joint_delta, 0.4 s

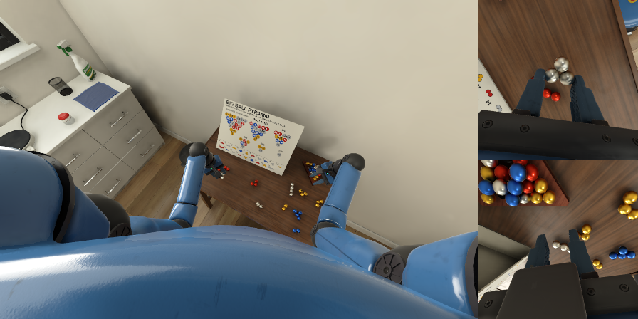R joints 23 11 84 17 -100 40, 473 -317 86, 3 30 -95, -88 -45 -16, 30. L joints 2 -1 96 17 -95 33, 438 162 78, 2 -29 -96, -55 79 -26, 37. Torso joints 796. Base. Head 9 62. Camera 94 10 903, 47 7 -88, 15 -99 0

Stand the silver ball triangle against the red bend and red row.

R483456534657474816500 L453487471674622488463 B500500500
